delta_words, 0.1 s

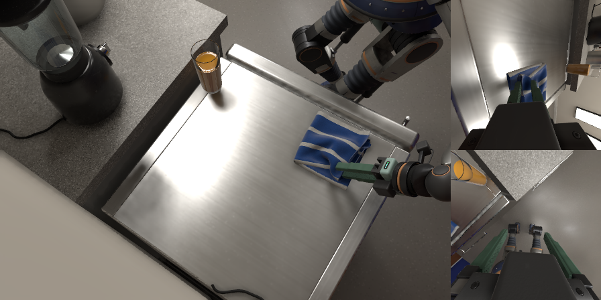R -19 685 840, 0 100 0, -19 0 98, 80. L 196 909 337, -63 68 38, -57 -74 36, 20. Camera 941, -8 91 40, 100 9 0

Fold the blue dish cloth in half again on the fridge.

R right 0 L away 1 tipnear 5 tipright 8
